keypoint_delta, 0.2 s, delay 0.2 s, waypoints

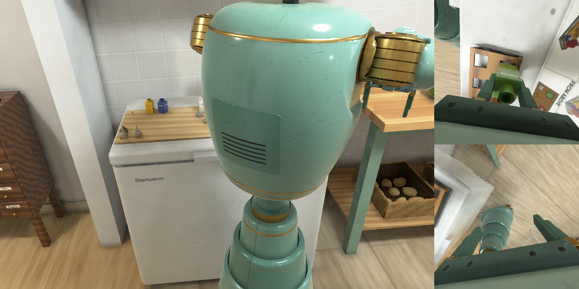R 518 474 953, 0 100 0, 81 0 -58, 110. L 236 560 1254, 0 100 0, -8 0 100, 44. Base. Camera 673, -2 52 85, 100 4 0

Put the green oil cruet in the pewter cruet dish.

R500499500500500499500501499 L498510498501500490499500510 B500500500
